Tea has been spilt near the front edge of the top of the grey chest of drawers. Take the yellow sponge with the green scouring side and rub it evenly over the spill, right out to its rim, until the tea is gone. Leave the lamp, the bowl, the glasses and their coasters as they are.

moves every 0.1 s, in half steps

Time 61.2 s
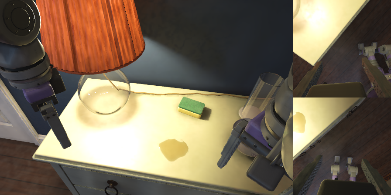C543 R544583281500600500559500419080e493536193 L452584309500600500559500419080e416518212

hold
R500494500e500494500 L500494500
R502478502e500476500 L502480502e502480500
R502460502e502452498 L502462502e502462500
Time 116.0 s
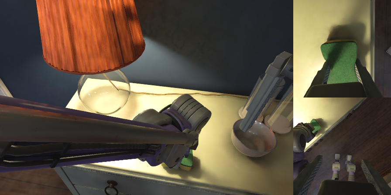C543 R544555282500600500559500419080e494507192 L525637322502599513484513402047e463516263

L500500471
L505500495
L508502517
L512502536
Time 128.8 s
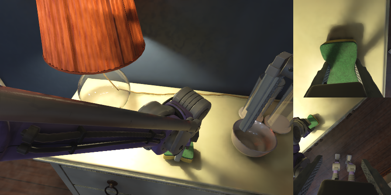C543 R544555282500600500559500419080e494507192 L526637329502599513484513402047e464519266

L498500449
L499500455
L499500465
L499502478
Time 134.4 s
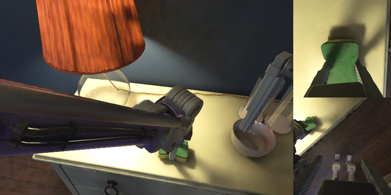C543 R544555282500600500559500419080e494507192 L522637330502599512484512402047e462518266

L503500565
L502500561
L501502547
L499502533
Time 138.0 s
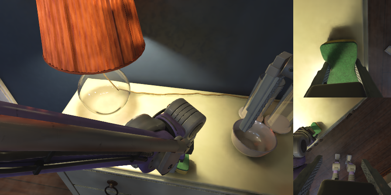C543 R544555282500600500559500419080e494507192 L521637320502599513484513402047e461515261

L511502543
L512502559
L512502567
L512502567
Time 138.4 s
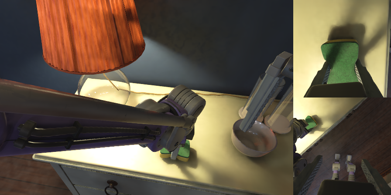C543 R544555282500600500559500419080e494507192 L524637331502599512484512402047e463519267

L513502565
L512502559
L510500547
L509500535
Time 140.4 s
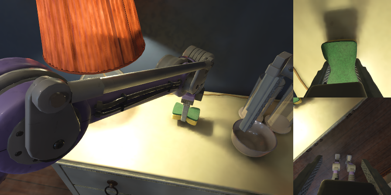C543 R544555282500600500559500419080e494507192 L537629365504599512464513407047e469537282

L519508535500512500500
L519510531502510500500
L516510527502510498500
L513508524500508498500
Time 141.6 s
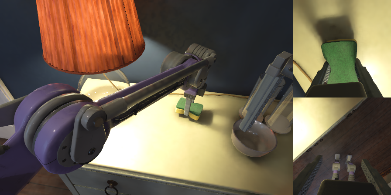C543 R544555282500600500559500419080e494507192 L542632373505599512455513411047e472551288

L500514502
L501514504
L503512504
L502508502
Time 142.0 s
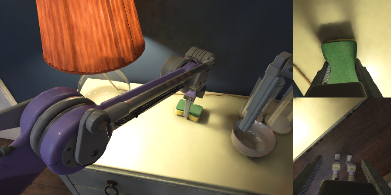C543 R544555282500600500559500419080e494507192 L542635374505599512455513411047e473553288

L502506500
L500504500
hold
hold
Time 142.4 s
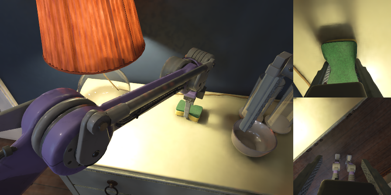C543 R544555282500600500559500419080e494507192 L542636374505599512455513411047e473554288

L500500500500500500533
hold
hold
hold
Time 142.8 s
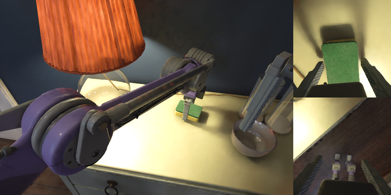C543 R544555282500600500559500419080e494507192 L542636374505599512455513411075e473554288

hold
hold
hold
hold
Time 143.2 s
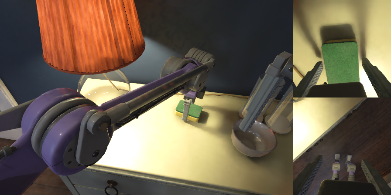C543 R544555282500600500559500419080e494507192 L542636374505599512455513411080e473554288

L498494500
L498488498
L497480496
L499472496
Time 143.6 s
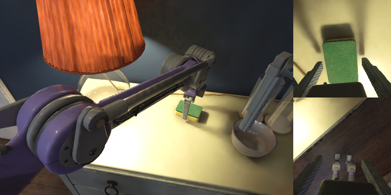C543 R544555282500600500559500419080e494507192 L542633373505599512455513411080e473552288

L499468496
L497468495
L491470487
L488472480
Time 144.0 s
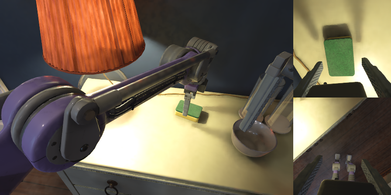C543 R544555282500600500559500419080e494507192 L541627372505599512455513411080e471547286

L484468473
L481462467
L477460458498494500500
L475460448498488500500
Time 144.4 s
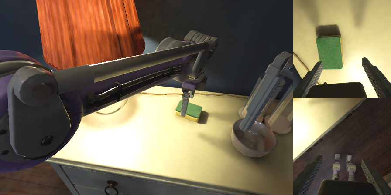C543 R544555282500600500559500419080e494507192 L536618364505599512458513410080e468535281

L473462438498486500500
L469466431496486501500
L464470426496484503500
L462474424496484503500
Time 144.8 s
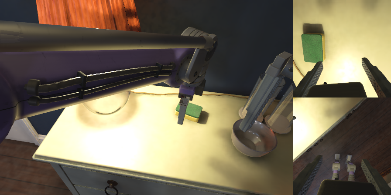C543 R544555282500600500559500419080e494507192 L530612351504599511467511406080e461520270

L457478421496484501500
L451480420496482501500
L447476423496480501500
L445474430496480501500
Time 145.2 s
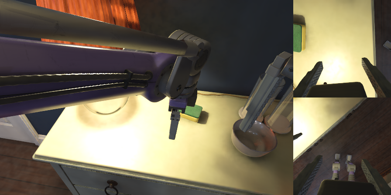C543 R544555282500600500559500419080e494507192 L519606332502600509482509402080e452509259

L438474439494480501500
L436472446494480501500
L435472450494480501500
L435474454494480501500
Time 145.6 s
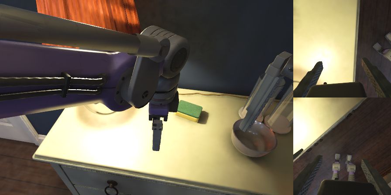C543 R544555282500600500559500419080e494507192 L505600320501600505497505400080e441501248

L439474460496482501500
L442474467496484501500
L447476472496484501500
L452480475496486501500
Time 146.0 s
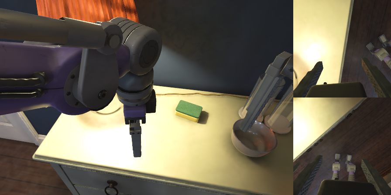C543 R544555282500600500559500419080e494507192 L493595313500600503509503400080e432498238

L461482479498490500500
L468484484498492500500
L482490491
hold
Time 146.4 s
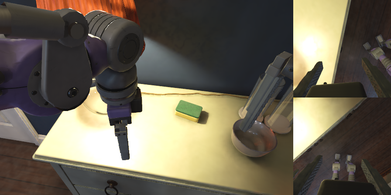C543 R544555282500600500559500419080e494507192 L487592310500600502514502401080e427497233

hold
hold
hold
L500500498
hold
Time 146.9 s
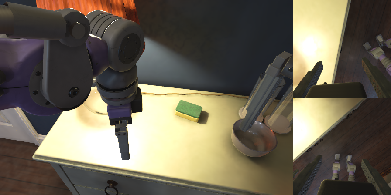C543 R544555282500600500559500419080e494507192 L487592310500600502514502401080e427497233

hold
hold
hold
hold
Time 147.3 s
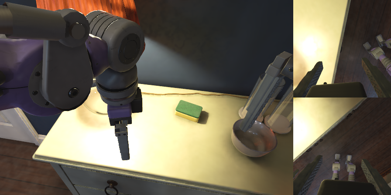C543 R544555282500600500559500419080e494507192 L488592310500600502514502401080e427497233

hold
hold
hold
hold
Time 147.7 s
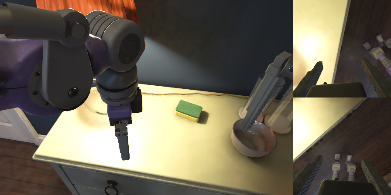C543 R544555282500600500559500419080e494507192 L487592310500600502514502401080e427497233

done
